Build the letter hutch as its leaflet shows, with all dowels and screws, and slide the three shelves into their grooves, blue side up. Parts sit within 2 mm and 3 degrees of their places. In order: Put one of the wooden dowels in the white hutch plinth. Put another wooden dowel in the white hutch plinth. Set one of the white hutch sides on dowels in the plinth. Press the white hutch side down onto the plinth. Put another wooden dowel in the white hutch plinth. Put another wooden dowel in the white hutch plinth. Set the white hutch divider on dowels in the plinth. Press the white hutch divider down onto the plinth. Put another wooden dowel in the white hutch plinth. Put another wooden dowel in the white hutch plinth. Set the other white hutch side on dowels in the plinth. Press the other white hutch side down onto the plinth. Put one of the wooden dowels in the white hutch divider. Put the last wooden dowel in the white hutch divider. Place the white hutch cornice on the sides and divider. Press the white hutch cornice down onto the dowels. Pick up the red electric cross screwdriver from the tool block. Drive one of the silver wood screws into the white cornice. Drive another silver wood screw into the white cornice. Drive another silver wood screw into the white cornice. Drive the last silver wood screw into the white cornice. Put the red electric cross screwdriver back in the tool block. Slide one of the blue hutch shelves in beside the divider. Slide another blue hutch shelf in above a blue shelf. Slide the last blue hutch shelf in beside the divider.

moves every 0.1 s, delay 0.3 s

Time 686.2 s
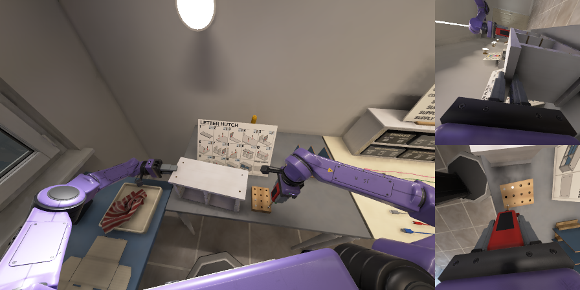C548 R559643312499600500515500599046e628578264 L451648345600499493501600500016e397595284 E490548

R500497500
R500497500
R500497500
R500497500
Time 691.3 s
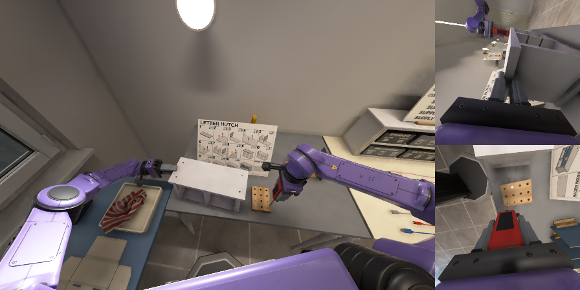C548 R559636312499600500515500599046e628577263 L451648345600499493501600500016e397595284 E490548

R495459505
R493459505500500499500
R493459505
R492460505
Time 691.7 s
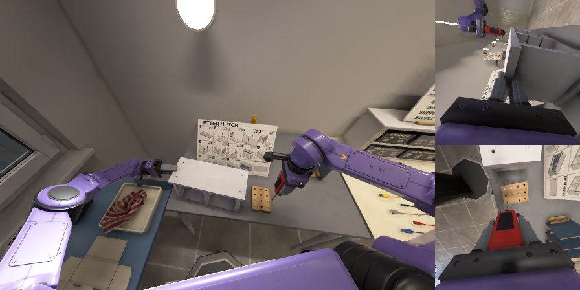C548 R558622313499600501515500599046e628574266 L451648345600499493501600500016e397595284 E490548

R492460505
R491462504
R487467505
R480475506
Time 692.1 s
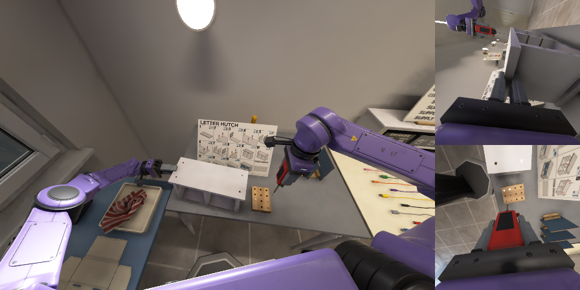C548 R555607315500600501515500599046e626568272 L451648345600499493501600500016e397595284 E490548

R470486507
R463493508
R459498508500500500500
R458499508e472484534
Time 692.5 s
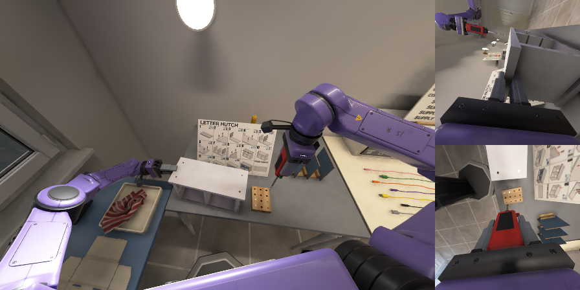C548 R548597316500600500515500599046e621560279 L451648345600499493501600500016e397595284 E490548

R459500507e470487532
R460499507
R460499507
R459498508
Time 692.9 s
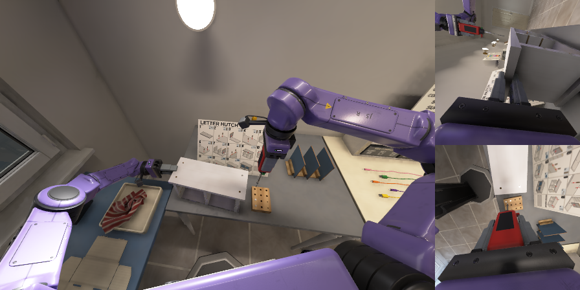C548 R533597319501600500515500599046e611554291 L451649345600500493500600500016e397596284 E490548

R459500508
R459501509
R459501509
R459501509
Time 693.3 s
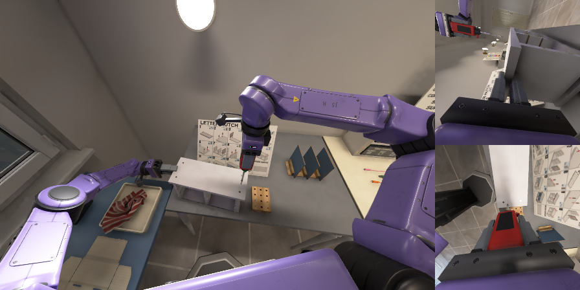C548 R518597322500600500515500599046e599549301 L451649345600500493500600500016e397596284 E490548

R459501509
R459501508
R459501508
R460501508
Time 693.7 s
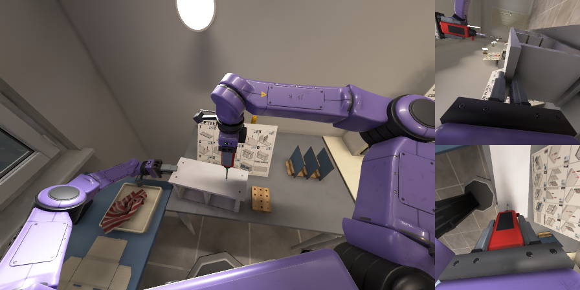C548 R503597325500600500515500599046e585547308 L451649345600500493500600500016e397596284 E490548

R460500508
R461500509
R460500509
R459500509
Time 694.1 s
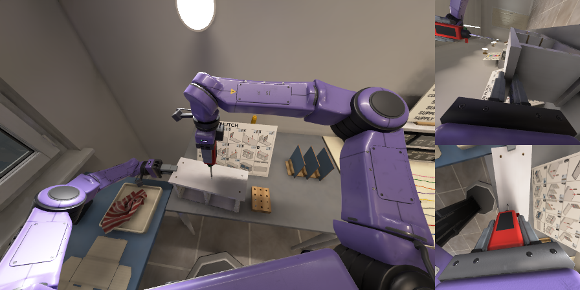C548 R488598328500600500515500599046e570546312 L451649345600500493500600500016e397596284 E490548

R459499508
R459500508
R459499508
R460500509
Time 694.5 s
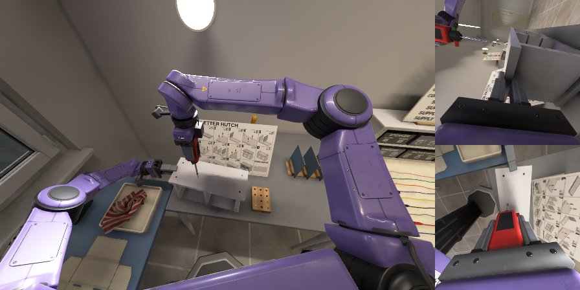C548 R475598330500600500515500599046e559546313 L451649345600500493500600500016e397596284 E490548

R464506508
R469513507
R477514505
R485510504
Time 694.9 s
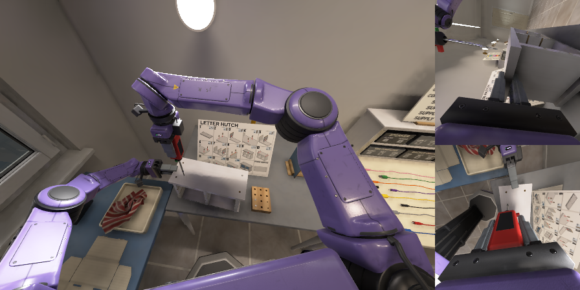C548 R458598333500600500515500599046e539547311 L451649345600500493500600500016e397595284 E490548

R493505503
hold
hold
hold
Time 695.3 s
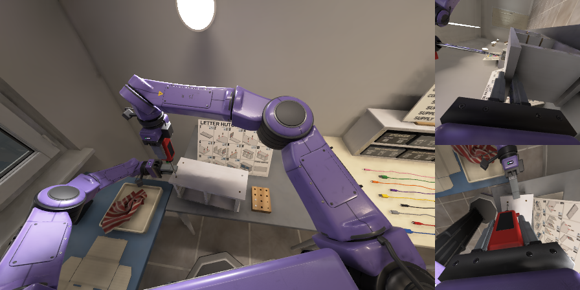C548 R451602335500600500515500599046e532550310 L451649345600500493500600500016e397595284 E490548

R500498500
hold
hold
R500499500
hold
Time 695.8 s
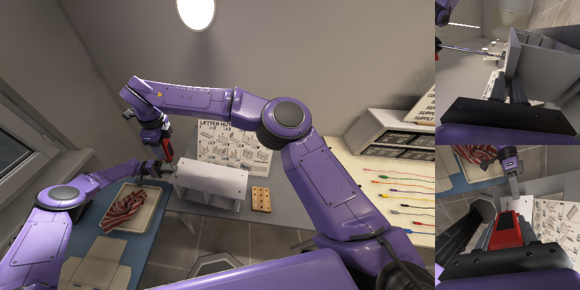C548 R451602335500600500515500599046e532550310 L451649345600500493500600500016e397596284 E490548

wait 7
R500498500
hold
hold
hold
hold
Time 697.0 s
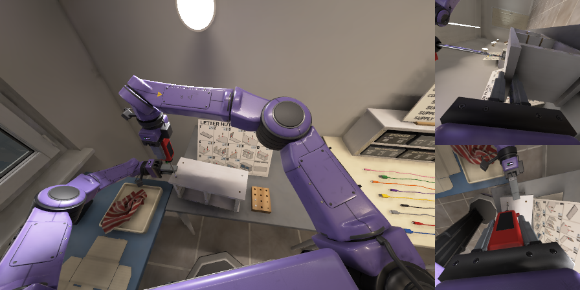C548 R451602335500600500515500599046e532550310 L451649345600500493500600500016e397596284 E490548

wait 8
R501500501
hold
R501501500
R500501500
R500501500
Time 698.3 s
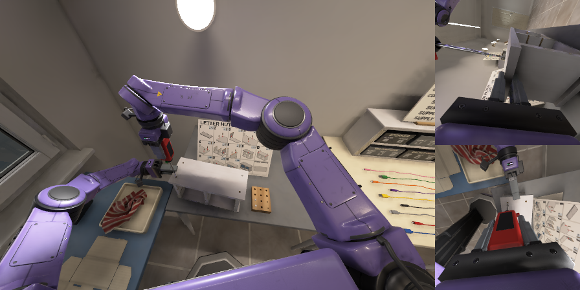C548 R452602335500600500515500599046e532550310 L451649345600500493500600500016e397596284 E490548

R500501501
R500501500
R500501500
R500501500
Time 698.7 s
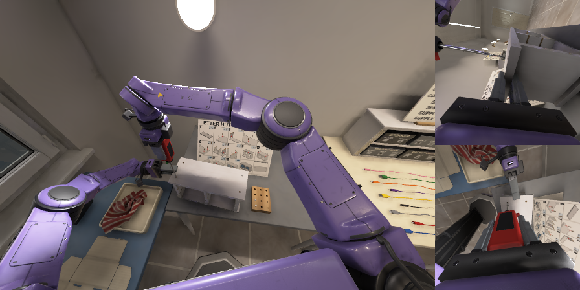C548 R452603335500600500515500599046e532551310 L451649345600500493500600500016e397596284 E490548

R500501501
R500501501
R500501500
R500502500
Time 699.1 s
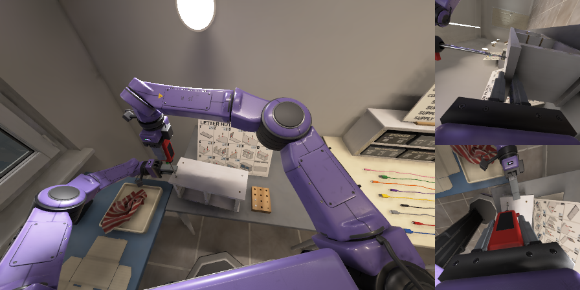C548 R452604335500600500515500599046e532551311 L451649345600500493500600500016e397596284 E490548

hold
R500501500
R500501500
R500501500
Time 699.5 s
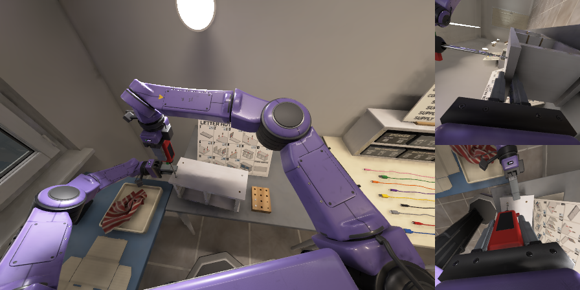C548 R452604335500600500515500599046e532551311 L451649345600500493500600500016e397596284 E490548

R500501500
R500501500
R500502500
hold
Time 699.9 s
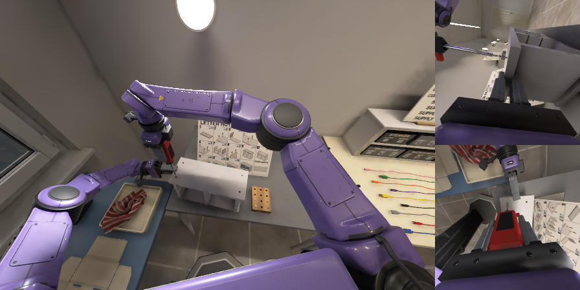C548 R451605335500600500515500599046e532552311 L451649345600500493500600500016e397596284 E490548

R500501500
R500501500
R500501500
R500501501
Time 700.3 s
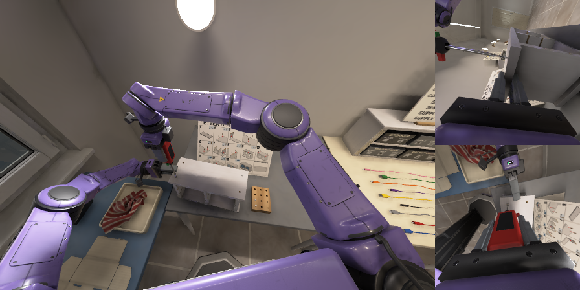C548 R451606335500600500515500599046e532552311 L451649345600500493500600500016e397596284 E490548

R500501501
R500501500
R500501500
R500501500
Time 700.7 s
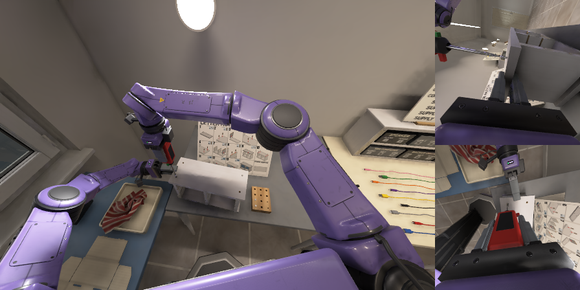C548 R451607335500600500515500599046e532553311 L451649345600500493500600500016e397596284 E490548

R501501500
R500501500
R500501501
R500501501
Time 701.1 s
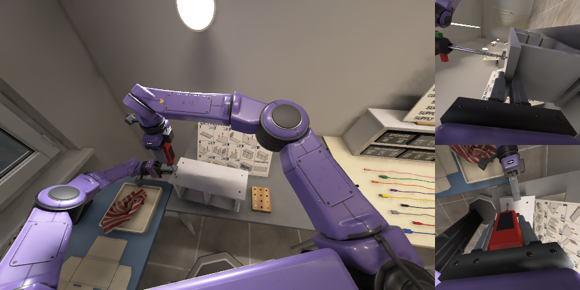C548 R451607335500600500515500599046e532553311 L451649345600500493500600500016e397596284 E490548

R500501500
R500501500
R500501500
R500502500
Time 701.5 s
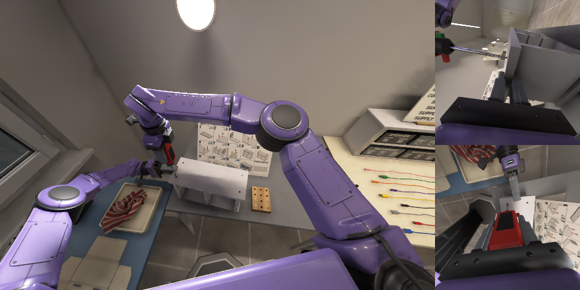C548 R451608335500600500515500599046e532553311 L451649345600500493500600500016e397596284 E490548

hold
hold
R500499501
hold
hold
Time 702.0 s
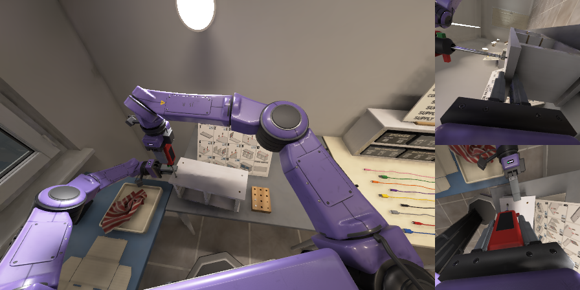C548 R451608335500600501515499599046e532553312 L451649345600500493500600500016e397596284 E490548

hold
hold
hold
R500500500
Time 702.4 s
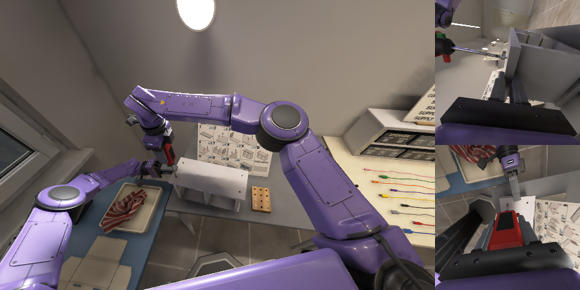C548 R451608335500600500515500599046e532553311 L451649345600500493500600500016e397596284 E490548

R500501500
hold
hold
hold
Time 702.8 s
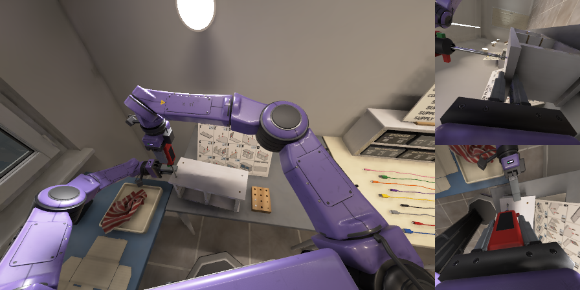C548 R451608335500600500515500599046e532553311 L451649345600500493500600500016e397596284 E490548

hold
hold
R500500501
hold
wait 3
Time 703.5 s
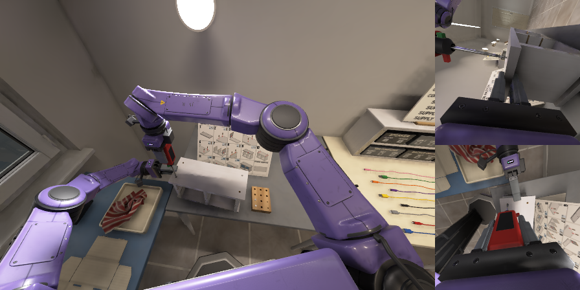C548 R451608335500600500515500599046e532553311 L451649345600500493500600500016e397596284 E490548

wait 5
R500499500
R500498500
R500497500
R500496501
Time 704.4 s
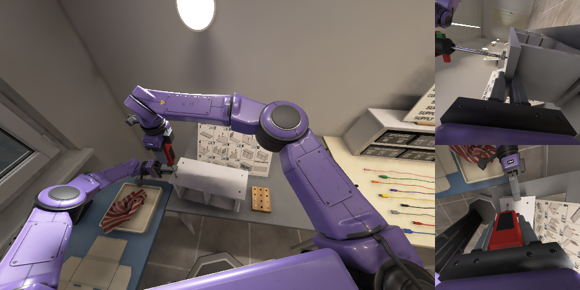C548 R451608335500600500515500599046e532553311 L451649345600500493500600500016e397596284 E490548

hold
hold
hold
hold
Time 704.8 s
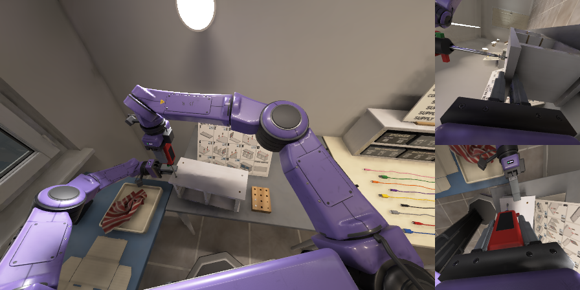C548 R451607335500600500515500599046e532553311 L451649345600500493500600500016e397596284 E490548

hold
hold
hold
R500499500
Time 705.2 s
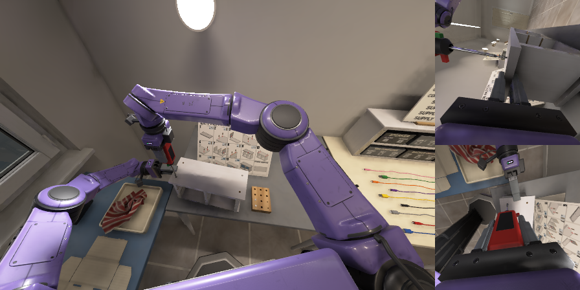C548 R451607335500600500515500599046e532553311 L451649345600500493500600500016e397596284 E490548

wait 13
R502499500500500501500
hold
R501499500
R501499502499500501500
hold
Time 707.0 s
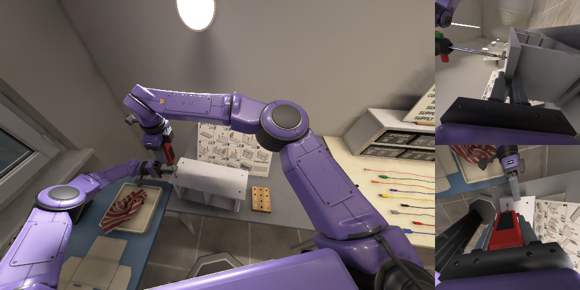C548 R452607335499600501515500599046e533553312 L451649345600499493501600500016e397596284 E490548

R501499501
hold
hold
hold
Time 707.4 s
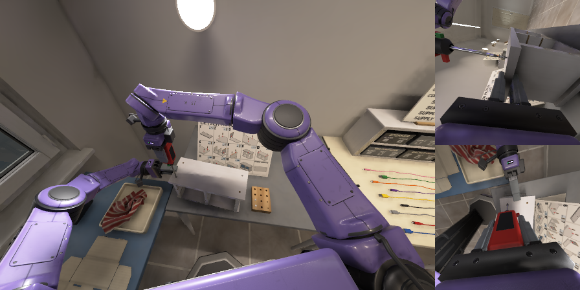C548 R452607335498600500515500599046e534553312 L451649345600499493501600500016e397596284 E490548

hold
hold
hold
hold
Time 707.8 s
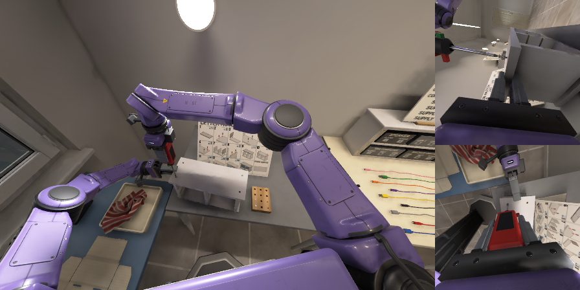C548 R452607335498600500515501599046e534553312 L451649345600499493501600500016e397596284 E490548

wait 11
R500500501
R500501501
R500502501
hold
R500502500
hold
hold
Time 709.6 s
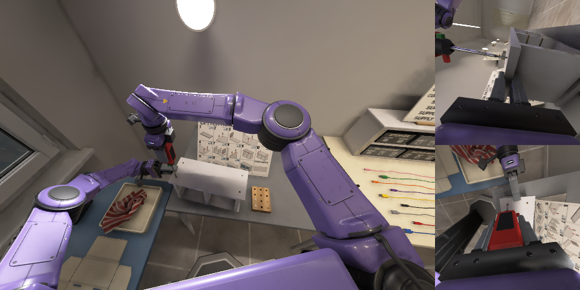C548 R452608335498600500515501599046e534554312 L451649345600500493500600500016e397596284 E490548

hold
hold
R500501501
hold
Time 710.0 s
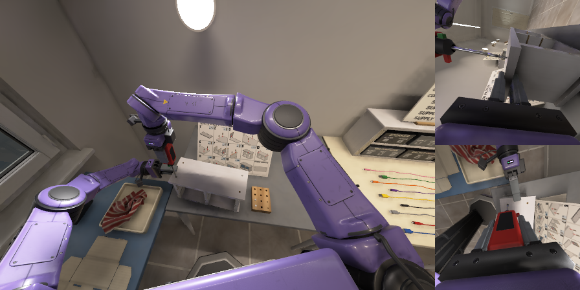C548 R452608335498600500514501599046e534554312 L451649345600500493500600500016e397596284 E490548

R500499500
hold
hold
hold
hold
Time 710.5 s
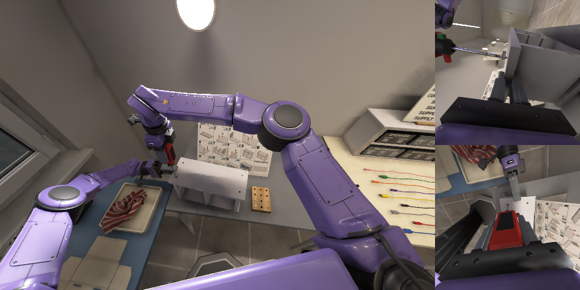C548 R452608335498600500514501599046e534554312 L451649345600500493500600500016e397596284 E490548

R500500500
R500502500
R500504500
R500505501
